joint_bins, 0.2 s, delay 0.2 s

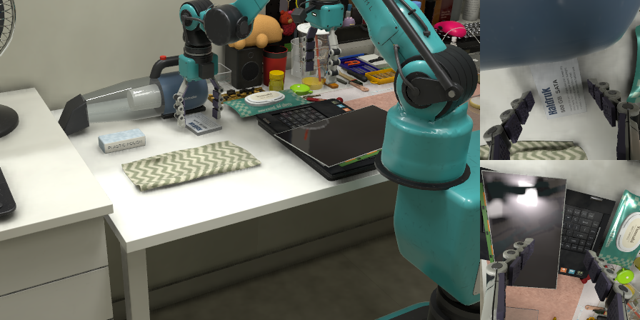R joints -39 23 125 0 90 -51, 430 140 161, 0 0 -100, 100 -1 0, 80. L joints 19 48 135 0 90 -14, 594 373 23, 0 0 -100, 9 -100 0, 86. Torso joints 82. Camera -734 977 672, 78 -42 -47, -47 -88 2

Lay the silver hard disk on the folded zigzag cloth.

128 128 128 128 128 128 177 128 128 128 128 128 128 102 128
